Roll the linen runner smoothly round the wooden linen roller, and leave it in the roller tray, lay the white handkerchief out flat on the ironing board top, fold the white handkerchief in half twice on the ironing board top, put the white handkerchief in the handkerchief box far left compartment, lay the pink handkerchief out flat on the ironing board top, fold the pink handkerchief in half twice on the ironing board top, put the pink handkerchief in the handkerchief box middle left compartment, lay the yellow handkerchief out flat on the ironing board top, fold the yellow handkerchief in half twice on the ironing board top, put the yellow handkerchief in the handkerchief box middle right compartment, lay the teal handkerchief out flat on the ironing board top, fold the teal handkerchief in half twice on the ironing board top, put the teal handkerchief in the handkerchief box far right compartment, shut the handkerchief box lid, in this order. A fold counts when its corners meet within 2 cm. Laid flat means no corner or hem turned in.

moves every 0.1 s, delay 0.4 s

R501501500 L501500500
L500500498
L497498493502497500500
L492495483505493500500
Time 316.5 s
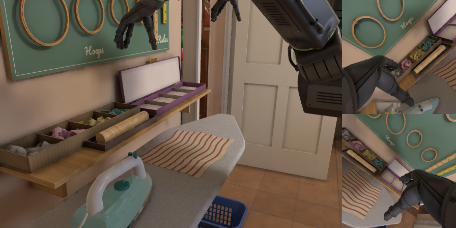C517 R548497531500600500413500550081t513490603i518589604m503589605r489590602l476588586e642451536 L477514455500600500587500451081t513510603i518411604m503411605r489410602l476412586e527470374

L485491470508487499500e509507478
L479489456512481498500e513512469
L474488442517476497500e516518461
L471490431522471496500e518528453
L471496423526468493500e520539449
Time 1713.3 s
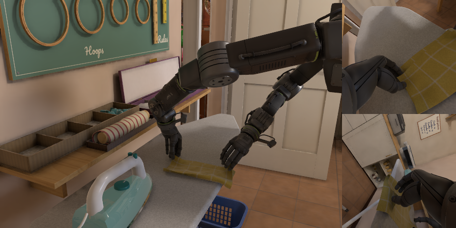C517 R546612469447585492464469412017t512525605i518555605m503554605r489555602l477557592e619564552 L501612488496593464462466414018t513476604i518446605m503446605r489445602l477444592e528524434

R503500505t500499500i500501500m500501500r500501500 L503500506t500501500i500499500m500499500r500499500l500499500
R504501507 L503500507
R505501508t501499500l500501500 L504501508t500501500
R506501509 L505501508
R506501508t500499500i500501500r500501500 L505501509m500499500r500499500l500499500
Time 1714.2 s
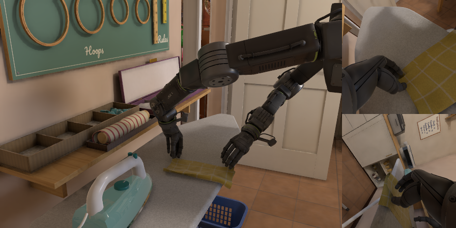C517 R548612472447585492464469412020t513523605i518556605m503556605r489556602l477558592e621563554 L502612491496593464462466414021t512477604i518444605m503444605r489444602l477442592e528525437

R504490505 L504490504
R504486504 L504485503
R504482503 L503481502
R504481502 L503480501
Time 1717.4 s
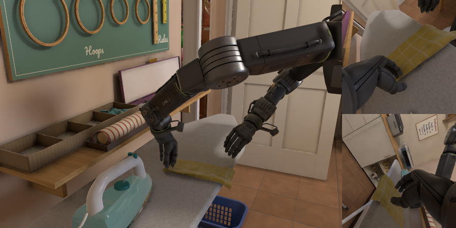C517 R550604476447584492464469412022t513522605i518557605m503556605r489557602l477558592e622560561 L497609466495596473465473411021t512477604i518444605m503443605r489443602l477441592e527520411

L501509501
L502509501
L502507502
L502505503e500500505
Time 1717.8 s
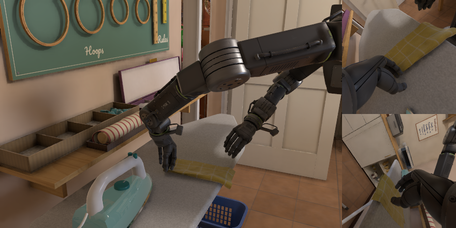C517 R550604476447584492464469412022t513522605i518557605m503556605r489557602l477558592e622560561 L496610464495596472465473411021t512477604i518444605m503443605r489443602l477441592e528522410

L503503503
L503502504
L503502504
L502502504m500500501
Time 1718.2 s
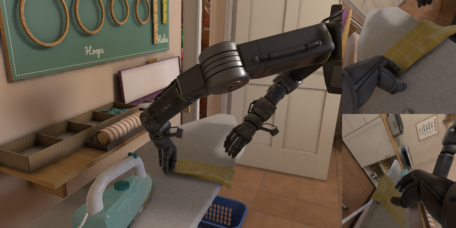C517 R550604476447584492464469412022t513522605i518557605m503556605r489557602l477558592e622560561 L496613464495596472465473411021t512477604i518444605m503443605r489443602l477441592e528523411

L502502504m500499501
L502501505
L503501505m500497501
L503501506
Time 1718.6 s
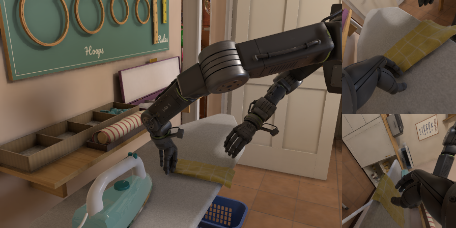C517 R550604476447584492464469412022t513522605i518557605m503556605r489557602l477558592e622559561 L497613465495596472465473411021t512477604i518444605m503444605r489443602l477441592e528523412

L504501506m500496501
L504501507
L505501507m500496501
L504501507
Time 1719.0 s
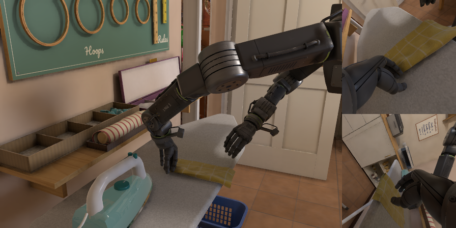C517 R550604476447584492464469412022t513522605i518557605m503556605r489557602l477558592e622559561 L497613467495596472465473410020t512477604i518444605m503445605r489443602l477441592e527523413

L504501507
L504501508
L505501508m501500500
L505500508m500501500
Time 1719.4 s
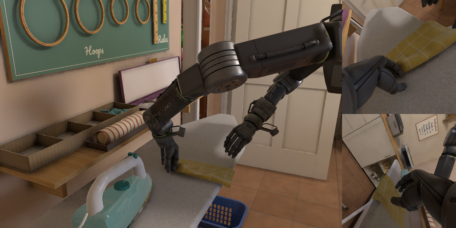C517 R550604476447584492464469412022t513522605i518557605m503556605r489557602l477558592e622559561 L498613469495596472465473411022t512477604i518444605m503442605r489443602l477441592e527523414

L505500507m500502500
L504500505
hold
hold
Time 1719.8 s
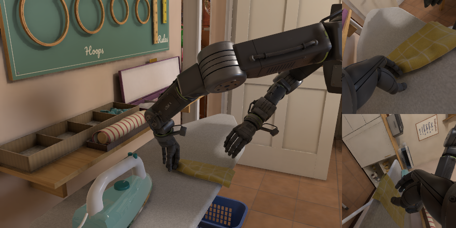C517 R550604476447584492464469412022t513522605i518557605m503556605r489557602l477558592e622559561 L499614471495596472465472411022t512477604i518444605m504442606r489443602l477441592e527523416

hold
hold
L500501498
L500501496
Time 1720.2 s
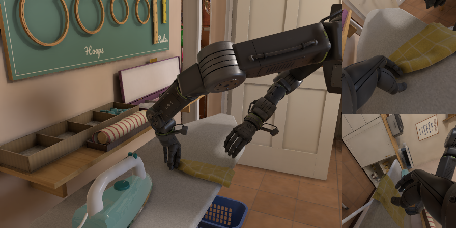C517 R550604476447584492464469412022t513522605i518557605m503556605r489557602l477558592e622559561 L500613473495596472465473411021t512477604i518444605m504444605r489443602l477441592e527523417

L499501494
L498501493
L498501493
L497501493
L498501494
L497500494
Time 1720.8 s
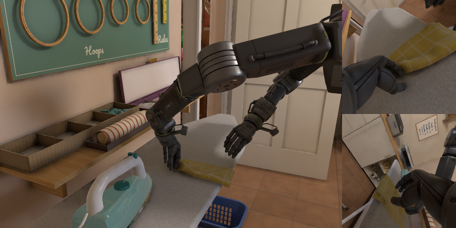C517 R550604476447584492464469412022t513522605i518557605m503556605r489557602l477558592e622559561 L500613472495596472465473411021t512477604i518444605m504444606r489443602l477441592e527523416

L497500494
L497500494
L498500493
L498500494
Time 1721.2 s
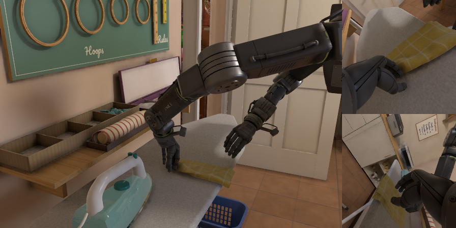C517 R550604476447584492464469412022t513522605i518557605m503556605r489557602l477558592e622559561 L499614470495596472465473411021t512477604i518444605m504444606r489443602l477441592e527524415

L499500495
Le499497501
hold
hold
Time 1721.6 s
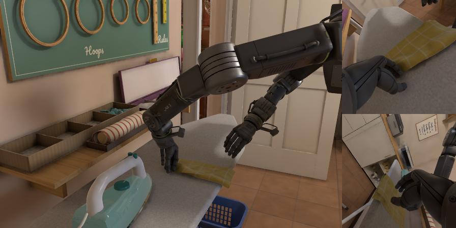C517 R550604476447584492464469412022t513522605i518557605m503556605r489557602l477558592e622559561 L497614468495596472465473411021t512477604i518444605m504444606r489443602l477441592e528524414

hold
hold
R501503498495501500500t500499500i500501500m500501500l500501500 L501497501
R501506496490501499500t500498500m500502500r500501500l500502500 L501493501
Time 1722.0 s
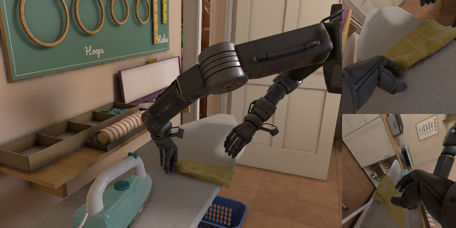C517 R550604476447584492464469412022t513522605i518557605m503556605r489557602l477558592e622559561 L497613467495596473465473410021t512477604i518444605m503444606r489443602l477441592e527523413

R501508495485502499500 L501491501
R500508495483502499500i500502500m500502500r500502500l500502500 L501490500
R500508495482502499500t500499500 L501490499
R500509495482502499500t500499500m500502500r500502500 L501490499
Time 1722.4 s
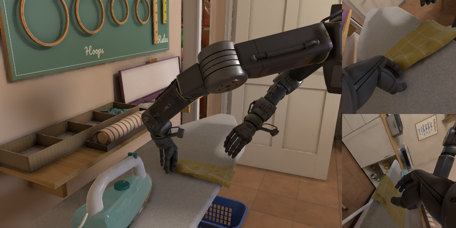C517 R550605475447584490464467413023t513522605i518557605m503557605r489557602l477559592e622560561 L497613467495596472465473411021t512477604i518444605m503444606r489443602l477441592e527523414

R500510496482502499500m500501500l500501500 L501490499
R500511498483502499500t500499500 L501491500500500501500t500502500i500498500m500499500r500499500l500499500
R500511499487501500500 L503492502498500501500
R500511499 L506493505497500502500t500502500i500498500m500498500r500498500l500498500
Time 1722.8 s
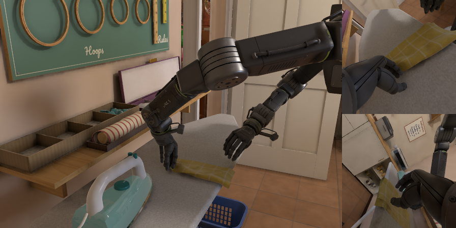C517 R550607473448582477462453420026t512520604i518559605m503559605r489559602l477561592e626563559 L497610467495596472465473411021t512477604i518444605m504444606r489443602l477441592e527521413

R501510499 L510493509495501502500
R501510499 L512493513494501502500t500502500i500498500m500498500r500498500l500498500
R501511500 L514494517494502502500
R501510500 L514495518494501502500
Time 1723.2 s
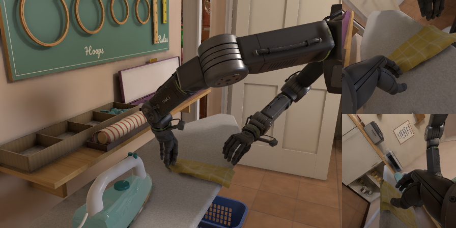C517 R550610472448578464460441430028t512519604i518559605m503560605r489560602l477562592e630567556 L497607467494596472465472411024t512479604i518442605m503443606r489442602l477440592e527519411

R501510500 L514497517494501502500e497490521
R501509499 L512497516495501502500
R501508499 L512497514495501501500
R501508499 L511498513496501501500e499498514
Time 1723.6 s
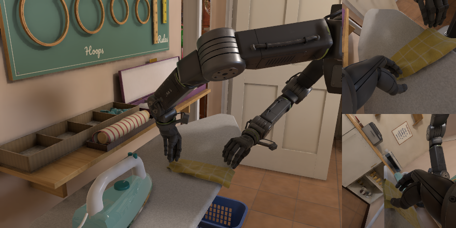C517 R550612472448577462460439431028t512519604i518559605m503560605r489560602l477562592e630568555 L500605471492594466464466413027t512481604i518440605m503441606r489440602l477438592e526516414

R501507499 L511499512496501501500e500502510
R501507500 L512499513496501501500e500503510
R501506500 L512500513496501501500
R502505500 L512499513496501501500
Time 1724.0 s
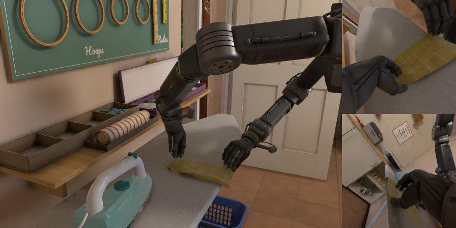C517 R550615472448577463460439431028t512519604i518559605m503560605r489560602l477562592e630569553 L504604476490592461464460416028t512481604i518440605m503441606r489440602l477438592e525513420

R501504499 L512500514496502501500
R500502498 L513500516496502502500
R499501496 L513501516495502502500
R498501495 L513502516495501502500
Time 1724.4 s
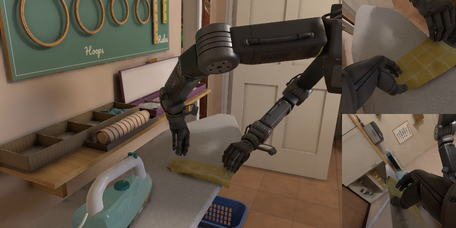C517 R550617472448577463460440431028t512519604i518559605m503560605r489560602l477562592e630570553 L507604480489590457464456418028t512481604i518440605m503441606r489440602l477438592e525514423

R498501494 L513502516495501502500
R498501494 L512503516495501502500
R498501493 L511503515
R498501494 L510503514
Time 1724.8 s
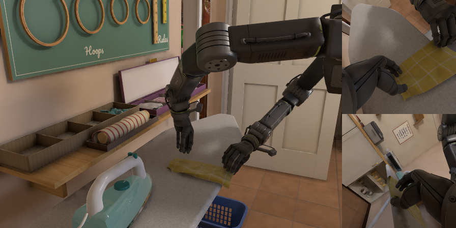C517 R549618471448577463460440431028t512519604i518559605m503560605r489560602l477562592e630570552 L510603484486587453463452421028t512481604i518440605m503441606r489440602l477438592e525513428

R498501495 L509502512
R498501495 L509502512
R498500495 L508502510
R498500495 L508502509e502499510
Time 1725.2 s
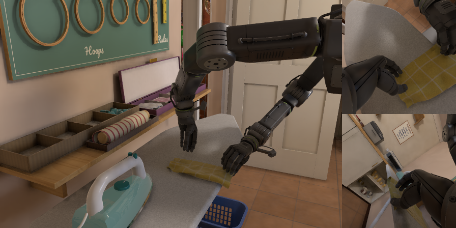C517 R548618469448577463460439431028t512519604i518559605m503560605r489560602l477562592e629571551 L514604489484585449463447423028t512481604i518440605m503441606r489440602l477438592e526514435

hold
hold
R500501499 L502501501
hold
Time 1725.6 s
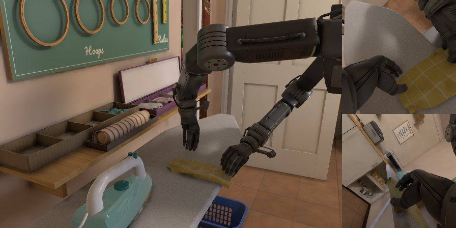C517 R548618468448577463460440431028t512519604i518559605m503560605r489560602l477562592e628571549 L516605493484585449463447424028t512481604i518440605m503441606r489440602l477438592e527514438

hold
hold
R501498499
R501496499
R501494499500501500500
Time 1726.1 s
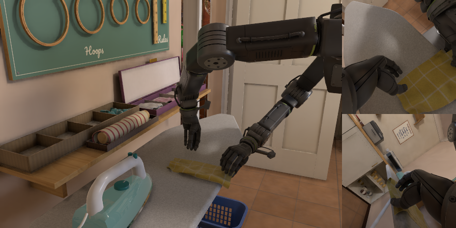C517 R547618467448577463460440431028t512519604i518559605m503560605r489560602l477562592e628571548 L517605494484585449463447424028t512481604i518440605m503441606r489440602l477438592e527514440

R500493500
R500493499
R500493499
R500494500
R499494501
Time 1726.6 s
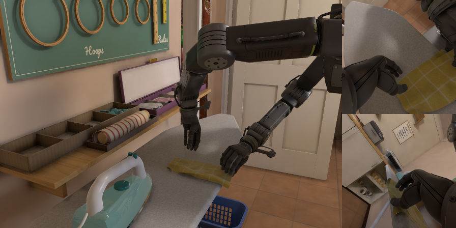C517 R547617467448577463460440431028t512519604i518559605m503560605r489560602l477562592e628571549 L517605494484585449463447424028t512481604i518440605m503441606r489440602l477438592e527514440

R499495501
R499496501
R499496501
R499496501
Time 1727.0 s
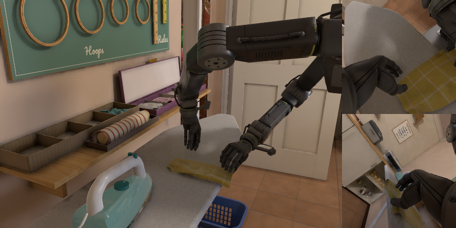C517 R547614467448577463459440431028t512519604i518559605m503560605r489560602l477562592e628570549 L517605494484585449463447424028t512481604i518440605m503441606r489440602l477438592e527514440

hold
R500499501
hold
hold
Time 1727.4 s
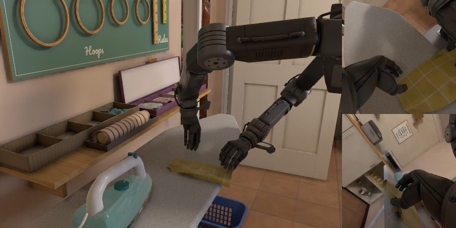C517 R546613467448577463459440431028t512519604i518559605m503560605r489560602l477562592e627570550 L517605494484585449463447424028t512481604i518440605m503441606r489440602l477438592e527514440

hold
R502502501t500504500i500496500m500495500r500495500l500495500
R503503502t500505500i500494500
R504504504t500505500i500496500m500495500r500495500l500495500
R504505504t500504500i500496500m500495500r500495500l500495500
R504505505t500504500i500496500m500495500r500495500l500495500
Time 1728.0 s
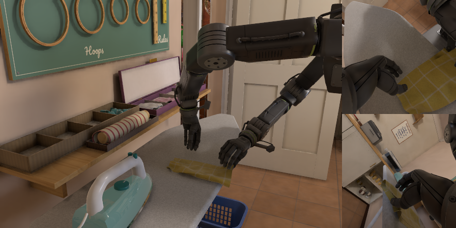C517 R546612468448577463459440431028t512519604i518559605m503560605r489560602l477562592e627569551 L517605494484585449463447424028t512481604i518440605m503441606r489440602l477438592e527514440

R503505504t500504500m500495500r500495500l500495500
R502504503t500505500i500496500m500495500r500494500l500495500
Rt500505500i500496500m500495500r500495500l500495500
Rt500505500i500496500m500495500r500494500l501495500
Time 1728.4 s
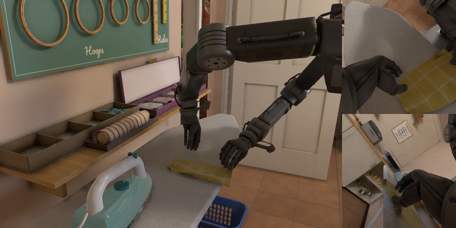C517 R547613469448577463459440431017t512524604i518554605m503554605r489554602l476556592e628569551 L517605494484585449463447424028t512481604i518440605m503441606r489440602l477438592e527514440

Rt500505500i500496500m500495500r500494500l501495500
Rt500505500i500496500m500495500r500494500l500495500
Rt500505500i500495500m500495500r500494500l500495500
Rt500506500i500495500m500494500l500495500
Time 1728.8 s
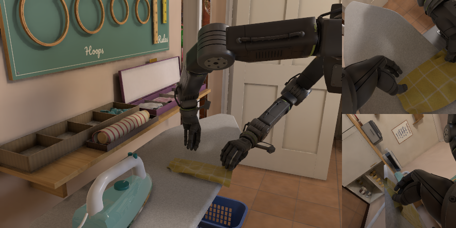C517 R547614470448577463459439431006t513530605i518549605m503547605r489548602l476549592e629569552 L517605494484585449463447424028t512481604i518440605m503441606r489440602l477438592e527514440

Rt500507499i499494499
Ri499493498
Rt500514496i499492497m501495497
Rt501522492i499488495m501493496
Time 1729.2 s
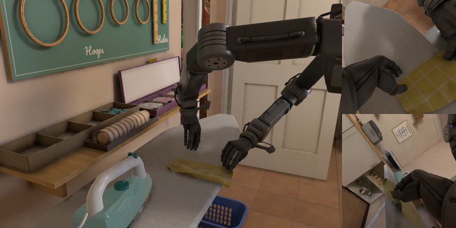C517 R547614470448577463459440431000t513533605i518545606m503543606r489541603l476543592e629569552 L517605494484585449463447424028t512481604i518440605m503441606r489440602l477438592e527514440

Rt502528488i498485493m501492495
hold
hold
hold
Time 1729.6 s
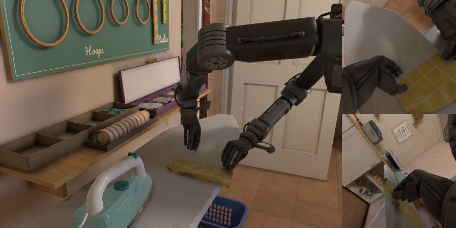C517 R547614470448577463459440431000t513534606i518544606m503540607r489538603l477540592e629569552 L517605494484585449463447424028t512481604i518440605m503441606r489440602l477438592e527514440

hold
R500497499501500498500
R500494499503499497500
R500490499504499496500
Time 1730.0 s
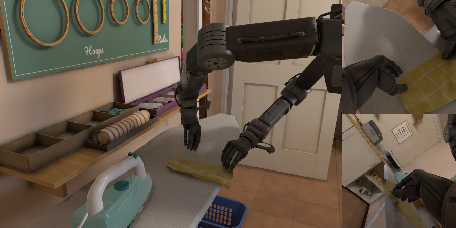C517 R547614470448577463459440431000t514538605i519545606m502538605r489538603l477540592e628569552 L517605494484585449463447424028t512481604i518440605m503441606r489440602l477438592e527514440

R500488498505499496500
R500488498505499496500
R499488498505499496500
R499488498504499496500
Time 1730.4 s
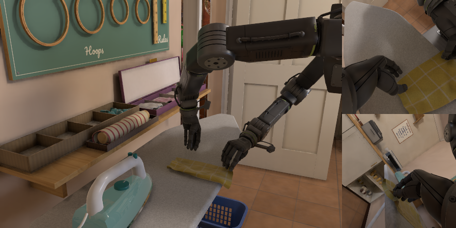C517 R547613470449578464459441431000t514538605i519545606m502538605r489538603l477540592e628569552 L517605494484585449463447424028t512481604i518440605m503441606r489440602l477438592e527514440

R498487498503499496500
R498487498503499496500
R497487498503499496500
R497487499503499496500
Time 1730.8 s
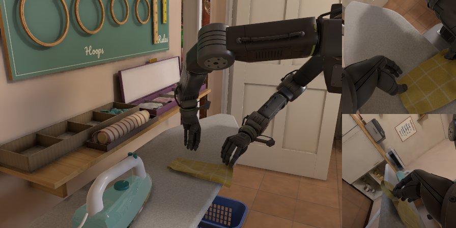C517 R547610470453582467457446427000t514538605i519545606m502538605r489538603l477540592e624565555 L517605494484585449463447424028t512481604i518440605m503441606r489440602l477438592e527514440

R497487499503499496500
R497487499503499496500
R497488499503499496500
R498491499
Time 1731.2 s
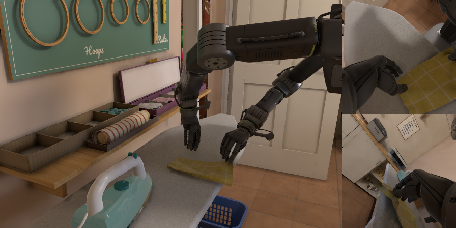C517 R546605469457585470455451425000t514538605i519545606m502538605r489538603l477540592e618560557 L517605494484585449463447424028t512481604i518440605m503441606r489440602l477438592e527514440

hold
hold
hold
hold
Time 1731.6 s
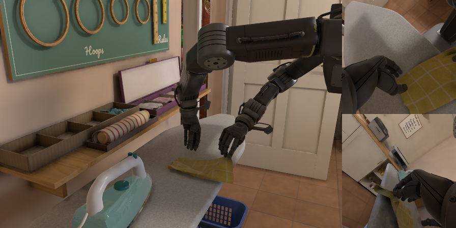C517 R545602469460587472454455423000t514538605i519545606m502538605r489538603l477540592e615556558 L517605494484585449463447424028t512481604i518440605m503441606r489440602l477438592e527514440

hold
hold
hold
hold
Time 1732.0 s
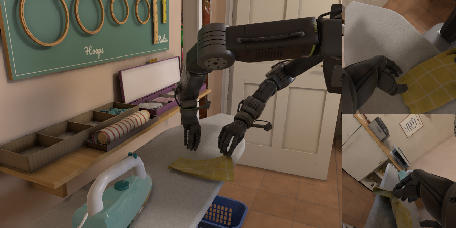C517 R544601469462588473454456423000t514538605i519545606m502538605r489538603l477540592e613554558 L517605494484585449463447424028t512481604i518440605m503441606r489440602l477438592e527514440

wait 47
R503508501498500502500
R505515502496500504500
R507521503494500505500
R508522503494501506500
R508521502493501507500
R507519500493501507500
R506517500493500507500
R505515500493500507500
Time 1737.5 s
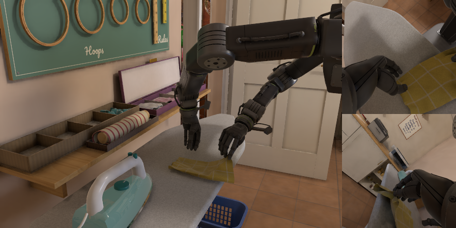C517 R545604469459586470455453424000t514538605i519545606m502538605r489538603l477540592e616557558 L517605494484585449463447424028t512481604i518440605m503441606r489440602l477438592e527514440

R505513501493500507500
R504511501493501507500
R504509501493501507500
R503507501494501507500t502523490i497484494
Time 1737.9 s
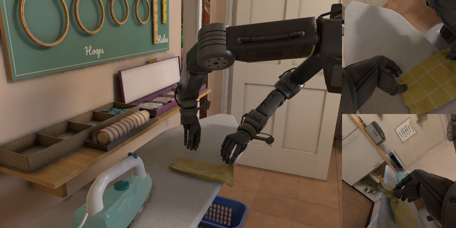C517 R547609470453581464458444428000t514538605i519545606m502538605r489538603l477540592e623564556 L517605494484585449463447424028t512481604i518440605m503441606r489440602l477438592e527514440

R502504500t501516493i498488495m501498498r500502500l500503500
R501501498497500503500t500507497i497492497m501501499r500503500
R500499497t498493499i496502499m501509500r500507500l500508500
R499497497t499497500i498498499m501504500r500504500l500503500
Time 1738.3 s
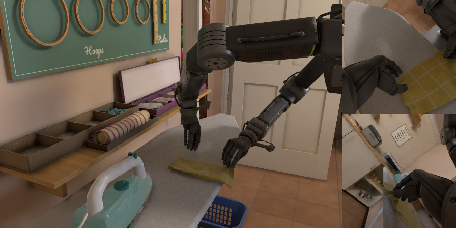C517 R548612470448574459463436433000t514538605i519545606m502538605r489538603l477540592e628568553 L517605494484585449463447424028t512481604i518440605m503441606r489440602l477438592e527514440

R499497497t499491499i498502498m500509500r500508500l500505500
R499497497t500487499i499508498m501513500r500510500l500509500
R501498496t500487499i499510498r500508500
R502499497t500494500i500507500m500506500r500506500
